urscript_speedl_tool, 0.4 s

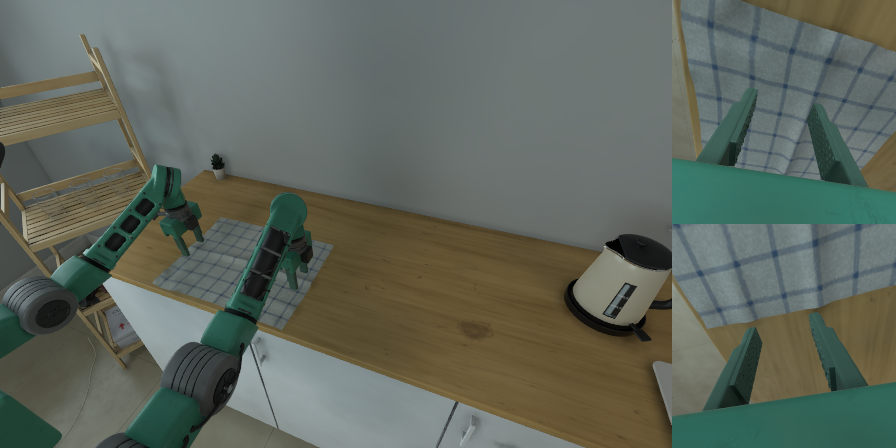R -121 720 641, 1 100 2, 37 -2 93, 53. L -461 721 780, 1 100 2, 37 -2 93, 56. Base. Camera 1655, -2 63 77, 100 3 0

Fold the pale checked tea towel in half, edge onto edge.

speedl(in_tool([0.009, 0.098, -0.030, -0.04, -0.01, 0.00]), a=5) # right
rq_move(126) # right
speedl(in_tool([0.115, 0.091, -0.032, -0.05, 0.00, 0.00]), a=5) # left
rq_move(118) # left
set_base([0.000, 0.000, 0.000])
